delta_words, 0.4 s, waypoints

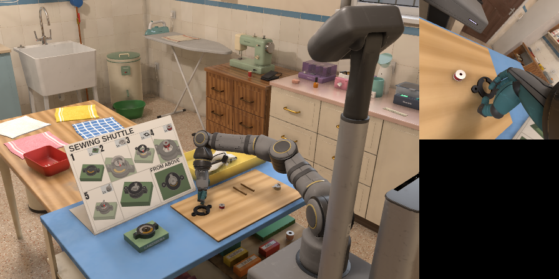R -18 805 1251, 0 100 0, -14 0 -99, 11, tips 14 22 90, 14 56 91, 5 36 62. Base. Camera 833, 0 41 91, 100 0 0

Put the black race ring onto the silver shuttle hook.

R left 4 down 7 near 5 open 1t500499500i499501500m500500499 B500500500
